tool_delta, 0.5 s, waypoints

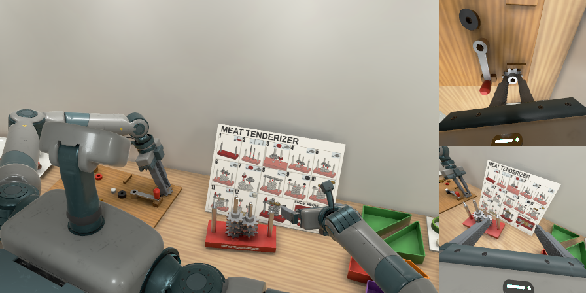R 269 941 1075, -14 55 83, 99 0 17, 128. L -164 1137 1398, 33 94 -7, 19 0 98, 25. Base. Camera 1169, 1 57 82, 100 -2 0

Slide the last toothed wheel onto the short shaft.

R500500500 L459492414501500503475 B500500500
